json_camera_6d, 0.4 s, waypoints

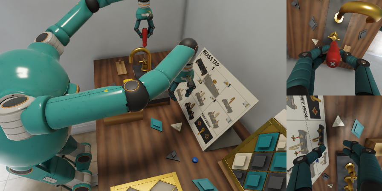R 171 0 828, 2 76 65, -97 16 -16, 44, tips 0 -31 146, 12 30 147, -12 30 147. L 6 -338 1014, 1 76 65, -91 28 -31, 17, tips 0 18 145, 12 -18 146, -12 -15 146. Base. Camera 692, -2 -76 -65
{"right": {"position": [0.171, 0.000, 0.828], "rotation": [0.225, 0.632, -0.742, -0.974, 0.161, -0.158], "gripper": 0.044, "thumb": [0.000, -0.031, 0.146], "index": [0.012, 0.030, 0.147], "middle": [-0.012, 0.030, 0.147]}, "left": {"position": [0.006, -0.338, 1.014], "rotation": [0.417, 0.585, -0.695, -0.909, 0.280, -0.309], "gripper": 0.017, "thumb": [0.000, 0.018, 0.145], "index": [0.012, -0.018, 0.146], "middle": [-0.012, -0.015, 0.146]}, "base": [0.000, 0.000, 0.000]}

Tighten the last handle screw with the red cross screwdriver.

{"right": {"position": [0.171, 0.000, 0.828], "rotation": [0.225, 0.632, -0.741, -0.974, 0.161, -0.158], "gripper": 0.044, "thumb": [0.000, -0.031, 0.146], "index": [0.012, 0.030, 0.147], "middle": [-0.012, 0.030, 0.147]}, "left": {"position": [0.007, -0.339, 1.014], "rotation": [0.957, 0.179, -0.230, -0.291, 0.626, -0.723], "gripper": 0.003, "thumb": [0.000, -0.008, 0.133], "index": [0.012, 0.005, 0.135], "middle": [-0.012, 0.002, 0.139]}, "base": [0.000, 0.000, 0.001]}
